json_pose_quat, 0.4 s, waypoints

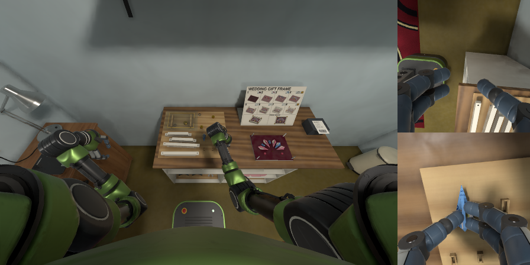R 522 -160 843, 0 0 -100, 1 100 0, 0, tips 0 -8 145, 12 9 147, -12 8 147. L 401 470 1062, 0 0 -100, 100 0 0, 34, tips 0 26 145, 12 -25 146, -12 -25 146. Base. Head 0 57. Camera 126 1 1685, 53 0 -85, 0 -100 0
{"right": {"position": [0.522, -0.160, 0.843], "rotation": [0.000, 0.005, 1.000, 0.001], "gripper": 0.000, "thumb": [0.000, -0.008, 0.145], "index": [0.012, 0.009, 0.147], "middle": [-0.012, 0.008, 0.147]}, "left": {"position": [0.401, 0.470, 1.062], "rotation": [0.000, 0.706, 0.708, 0.002], "gripper": 0.034, "thumb": [0.000, 0.026, 0.145], "index": [0.012, -0.025, 0.146], "middle": [-0.012, -0.025, 0.146]}, "base": [0.000, 0.000, 0.000], "head": [-0.002, 1.001]}

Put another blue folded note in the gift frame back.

{"right": {"position": [0.530, -0.219, 0.876], "rotation": [0.001, 0.006, 1.000, 0.001], "thumb": [0.000, 0.000, 0.141], "index": [0.012, 0.002, 0.144], "middle": [-0.012, 0.000, 0.144]}, "left": {"position": [0.401, 0.470, 1.063]}}
